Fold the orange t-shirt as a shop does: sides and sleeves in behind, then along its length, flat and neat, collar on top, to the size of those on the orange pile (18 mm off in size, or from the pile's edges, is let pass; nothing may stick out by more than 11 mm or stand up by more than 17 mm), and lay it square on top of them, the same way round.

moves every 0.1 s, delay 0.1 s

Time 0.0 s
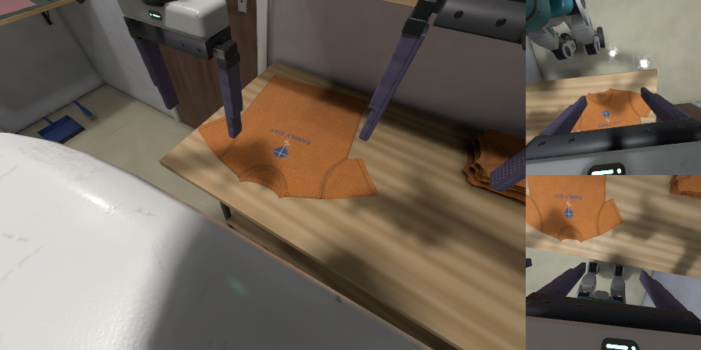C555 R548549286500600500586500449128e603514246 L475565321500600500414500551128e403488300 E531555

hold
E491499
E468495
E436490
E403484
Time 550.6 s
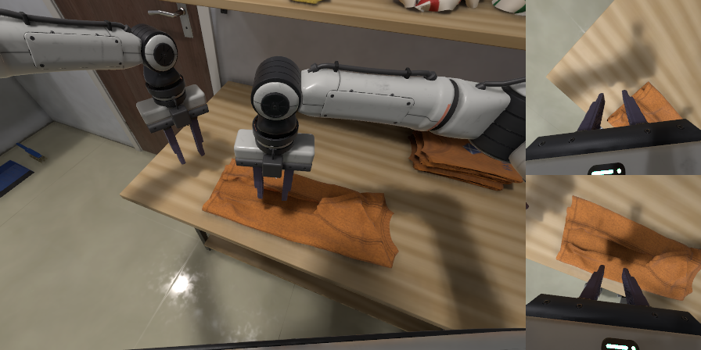C552 R505606315502600505599499488042e580542299 L456608346500600501585500553042e411519288 E497552

R473502502500504499500 L517501508500515499500
R473502503501504499500 L517502508500515498500
R473503504501504499500 L516503507501515498500
R472503503501504499500 L516503507501515499500e513503504
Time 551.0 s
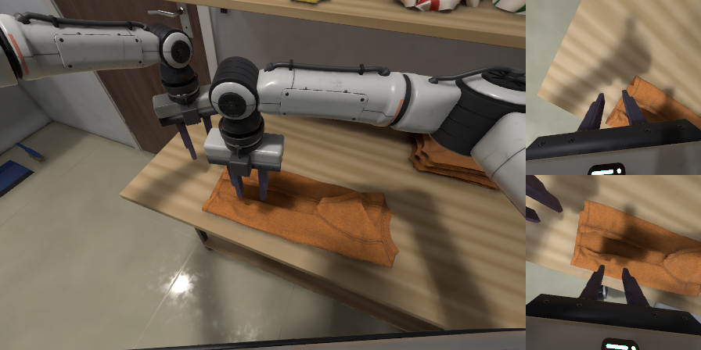C552 R493607316504600505598497482042e567541301 L463608349502600501595497532042e417521290 E497552

R473504503501504499500 L516503506500515499500
R475504503501504500500 L515503506500515499500
R476504503500504500500 L513504505501514499500
R478504504500504499500 L512504504501514498500
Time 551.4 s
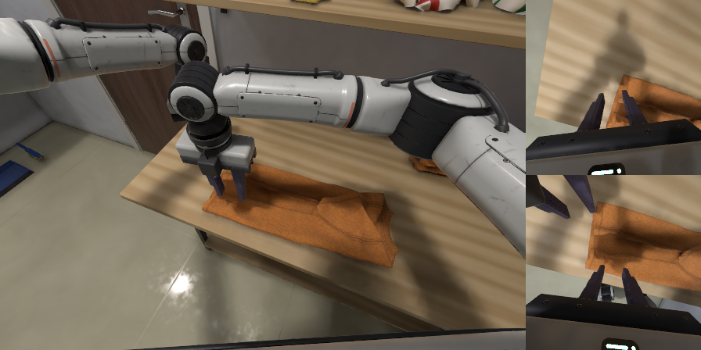C552 R482609317506600505597495475042e553542301 L470610352504600501600496509042e423524293 E497552

R480504504501504499500 L511503503500514498500
R483504503501504499500 L510504502500514499500
R486504502501503499500 L509504502501514499500
R488505502501503499500 L507504501501513499500
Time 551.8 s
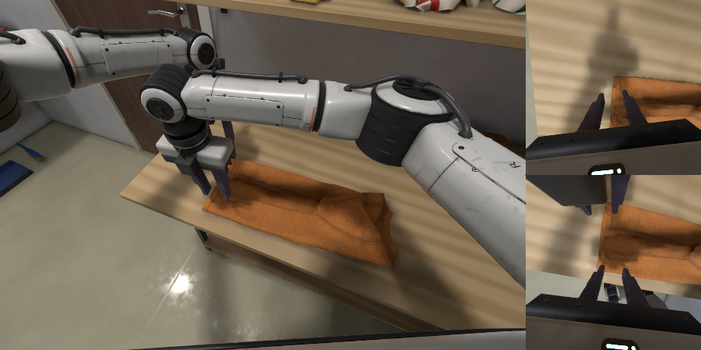C552 R474610318509599505595493469042e542542299 L475611353506600500599494487042e427527294 E497552

R490505502501503500500 L506504500500511499500
R492505502 L505505499500508499500e504501501
R494506501 L503505499500505500500
R495507501500500500500 L502505500501503500500
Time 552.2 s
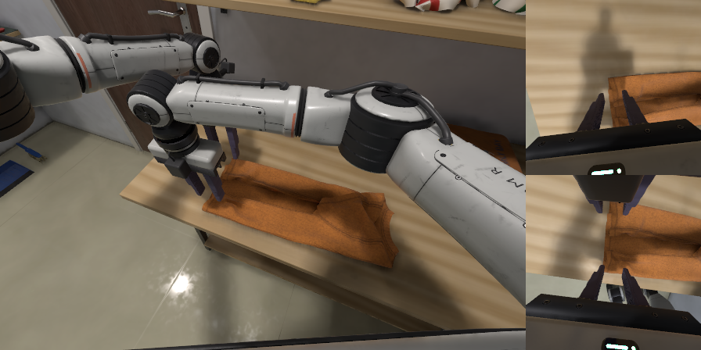C552 R470613319510599506594493466042e536543297 L477613353507600499596493472042e428529294 E497552

R495507501 L502506499500502500500
R496507501 L502507499500503500500
R497507501 L502507499500503500500e504500501
R498508501 L502507499500502500500
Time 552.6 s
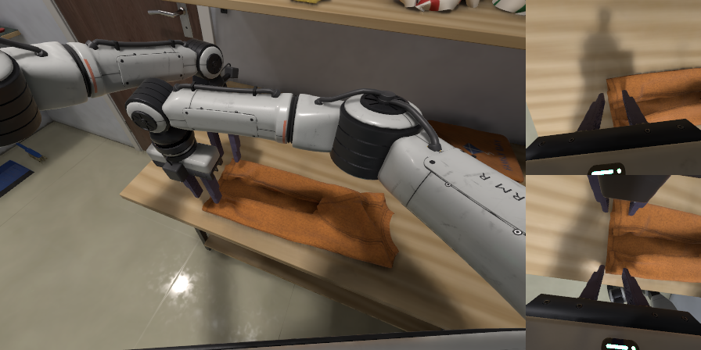C552 R468616320510599506594493466042e534545296 L478616353507600499595493468042e429530294 E497552

R498507500 L501505500500502500500
L500504500
hold
hold
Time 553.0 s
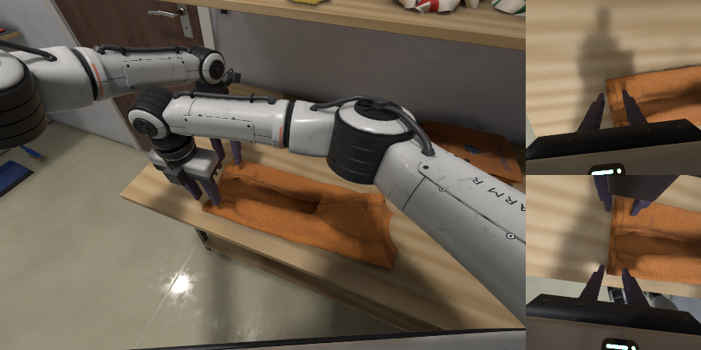C552 R467618320510599506594493466042e533546295 L478619353507600499594493466042e431531295 E497552

R501502501 L500502500
R501505501 L500504500e501498499
R501507500499500500500e501501500 L500506499e503498500
R500507500 L500506499e503499501
R500507501499500501500 L500507499e503500501
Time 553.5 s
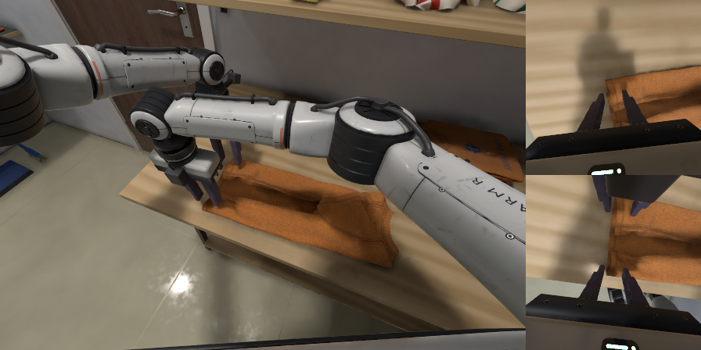C552 R468620320510599505594493466042e533546295 L478619352507600499594493466042e431530295 E497552

R501508500498500501500 L500509500e505500501
R501508501 L500509500499500500500e505502500
R500509500499501501500 L500508499e505503501
R501508500 L500508499e503502500
